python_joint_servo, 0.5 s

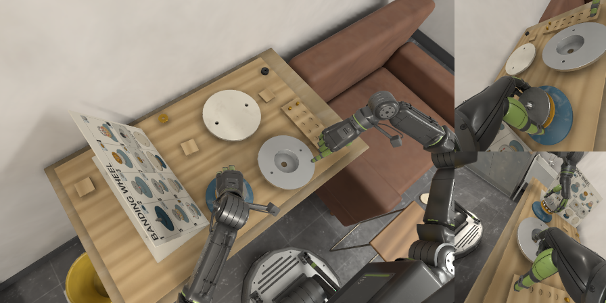R joints 104 61 -83 95 125 -81 -44, 444 -231 105, 1 0 -100, 12 99 0, 71, tips 15 -12 123, 15 105 124, 7 44 74, -10 40 66, -21 39 60. L joints 104 42 -86 99 90 -67 22, 519 106 95, 0 -1 -100, -78 62 -1, 88, tips 15 4 125, 21 -98 126, 5 -99 126, -12 -95 122, -28 -95 107. Torso joints 254. Base. Camera 380 304 904, 29 -29 -91, -58 -81 8
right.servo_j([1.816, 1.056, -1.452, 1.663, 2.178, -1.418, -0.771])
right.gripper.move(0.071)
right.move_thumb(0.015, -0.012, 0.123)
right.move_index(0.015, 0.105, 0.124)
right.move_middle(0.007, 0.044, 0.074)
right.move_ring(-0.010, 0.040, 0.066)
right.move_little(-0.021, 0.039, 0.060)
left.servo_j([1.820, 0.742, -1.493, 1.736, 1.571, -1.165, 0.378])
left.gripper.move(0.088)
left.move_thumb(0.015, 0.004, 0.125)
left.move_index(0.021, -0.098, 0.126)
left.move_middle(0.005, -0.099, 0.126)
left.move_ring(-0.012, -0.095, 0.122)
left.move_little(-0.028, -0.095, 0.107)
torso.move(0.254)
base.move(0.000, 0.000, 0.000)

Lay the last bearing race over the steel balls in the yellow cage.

right.servo_j([1.816, 1.057, -1.452, 1.664, 2.178, -1.418, -0.771])
right.move_ring(-0.010, 0.041, 0.066)
left.servo_j([1.805, 0.746, -1.498, 1.749, 1.555, -1.151, 0.386])
left.gripper.move(0.074)
left.move_thumb(0.015, -0.025, 0.126)
left.move_index(0.019, -0.081, 0.127)
left.move_middle(0.006, -0.090, 0.126)
left.move_ring(-0.011, -0.090, 0.122)
